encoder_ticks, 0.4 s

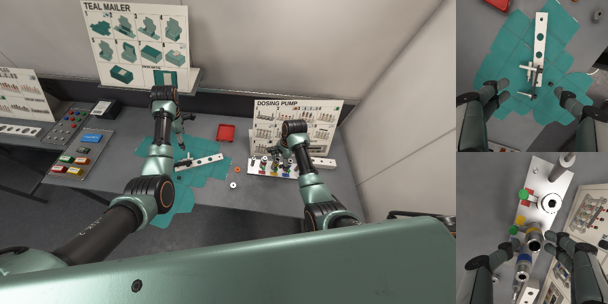R joints 15 10 84 9 -99 -8, 499 -301 92, -1 0 -100, 99 13 -1, 39, tips 0 -28 145, 12 28 147, -12 28 147. L joints 38 -12 67 -10 -106 14, 602 138 203, 0 0 -100, -99 -17 0, 72, tips 0 45 146, 12 -44 147, -12 -44 147. Torso joints 908. Base. Head -7 57. Camera 125 -10 806, 54 -7 -84, -13 -99 0
2217,2156,3000,2155,924,1954,39,0,-28,145,12,28,147,-12,28,147,2485,1908,2812,1931,846,2213,72,0,45,146,12,-44,147,-12,-44,147,908,0,0,2048,1966,2697

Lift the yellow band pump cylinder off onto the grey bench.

2215,2154,2995,2152,934,1954,41,0,-29,146,12,29,147,-12,29,147,2486,1908,2810,1932,847,2213,72,0,45,146,12,-44,147,-12,-44,147,908,0,0,2048,1966,2697
